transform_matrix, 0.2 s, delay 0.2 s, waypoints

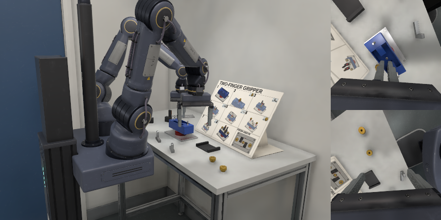R 329 -202 1001, 0 1 -100, -93 38 0, 110. L 441 63 956, 0 0 -100, -78 63 0, 9. Base. Camera -314 -1079 1326, 49 84 -24, 87 -50 0
right matrix: -0.378 -0.926 -0.001 0.329 -0.926 0.378 0.006 -0.202 -0.005 0.003 -1.000 1.001; gripper: 0.110
left matrix: -0.627 -0.779 -0.002 0.441 -0.779 0.627 0.002 0.063 0.000 0.002 -1.000 0.956; gripper: 0.009
base: 0.000 0.000 0.000

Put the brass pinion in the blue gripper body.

right matrix: -0.382 -0.924 -0.003 0.329 -0.924 0.382 0.005 -0.202 -0.003 0.004 -1.000 1.001
left matrix: -0.773 -0.634 -0.001 0.493 -0.634 0.773 0.001 0.091 0.000 0.001 -1.000 0.935; gripper: 0.041
